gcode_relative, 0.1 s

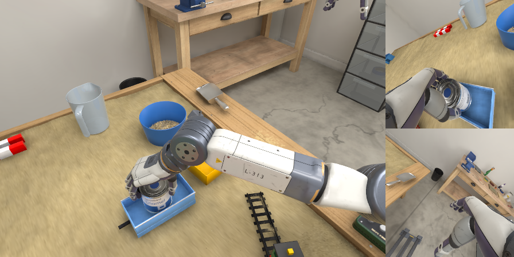R 545 66 341, 0 0 -100, 100 0 0, 96, tips 15 -12 123, 21 106 124, 4 106 125, -13 107 122, -28 104 102. L 489 780 82, 0 0 -100, -72 -69 0, 66, tips 15 -9 124, 21 -90 125, 4 -90 125, -12 -83 122, -27 -85 109. Camera 124 899 596, 63 -40 -66, -56 -83 -3

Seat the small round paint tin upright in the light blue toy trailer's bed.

T2 G91 G1 X0.2 Y0.1 Z-4.2 A0.0 B0.0 C0.0 S51.5
